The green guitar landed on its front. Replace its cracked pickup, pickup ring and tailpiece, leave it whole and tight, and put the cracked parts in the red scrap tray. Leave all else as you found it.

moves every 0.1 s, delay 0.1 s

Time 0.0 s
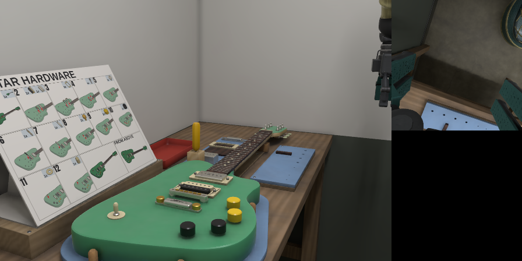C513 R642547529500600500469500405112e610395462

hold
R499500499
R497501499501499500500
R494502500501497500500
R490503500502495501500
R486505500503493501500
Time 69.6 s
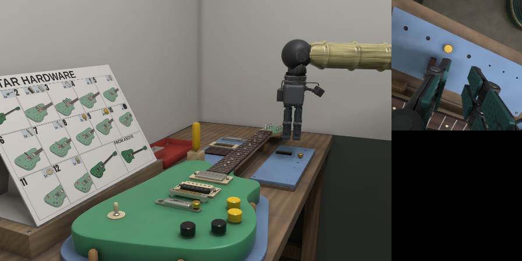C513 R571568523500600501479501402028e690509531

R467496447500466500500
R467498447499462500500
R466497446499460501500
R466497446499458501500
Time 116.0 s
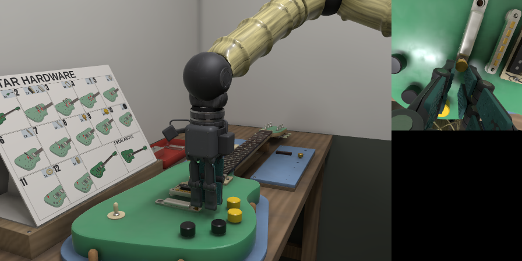C513 R508574418500600500542500591016e584471499

hold
R500500500
hold
R499500499
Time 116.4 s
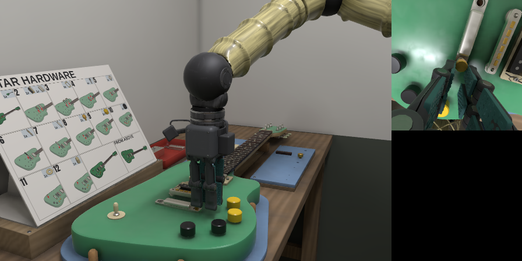C513 R508574418500600500542500591016e585472499

R498500498
hold
R499500498
R500500498
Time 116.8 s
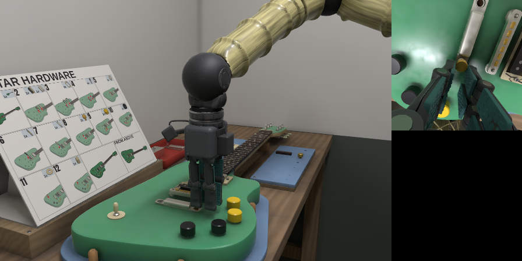C513 R508574418500600500542500591016e584471499

hold
R500499499
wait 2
R500500499
R500501499
R500502499
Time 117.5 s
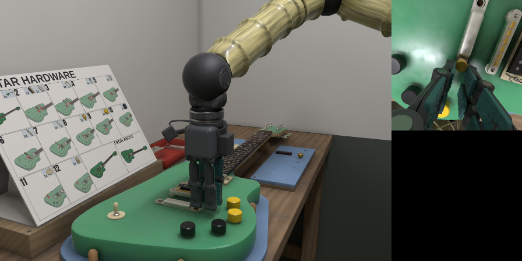C513 R508574418500600500542500591016e584471499

R500503498
R500503498
hold
hold
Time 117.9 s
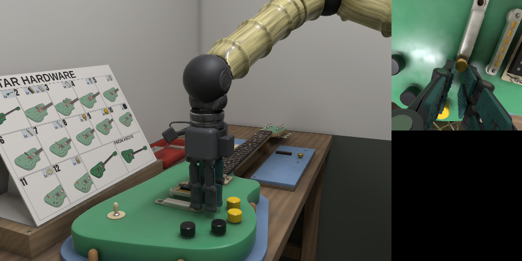C513 R508575418500600500542500591016e584472499

hold
R500500499500500500500
hold
R500499499
hold
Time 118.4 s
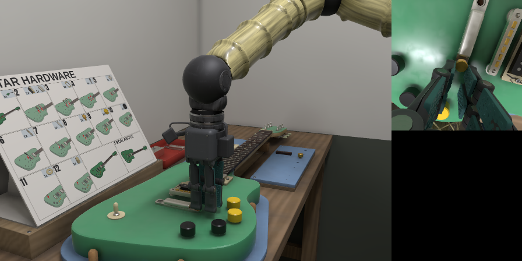C513 R508575418500600501542499591016e584471499

R500500499500500500515
R500500499499500500512
R500501499499499500500
hold
hold
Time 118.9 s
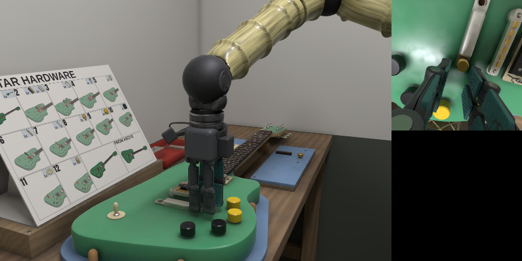C513 R508575418500600500542500591028e584472499

hold
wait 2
R501500501
hold
hold
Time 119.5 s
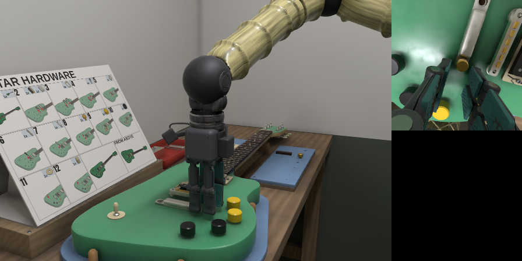C513 R508575418500600500542500591028e584472499

hold
R501491500
R503482502500501500500
R510480514500504500500e519492510
